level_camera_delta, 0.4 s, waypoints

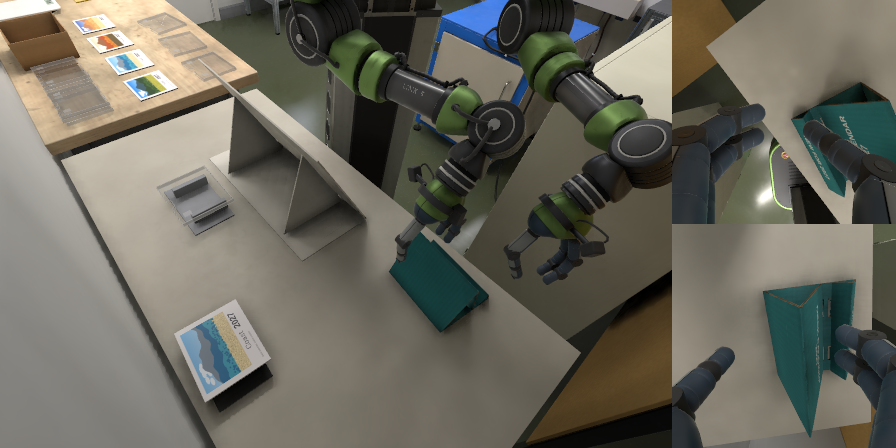R 187 525 381, 1 100 -2, 85 0 52, 86, tips 0 -52 145, 12 51 146, -12 52 147. L 364 513 318, -1 97 -25, -100 -1 1, 33, tips 0 25 145, 12 -24 147, -12 -24 147. Base. Camera 654, 4 78 63, 100 -5 0

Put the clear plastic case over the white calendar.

R403476453496549492500t500500500i500500500m500500500 L457472472481543497501t500501500i500500500m500499500
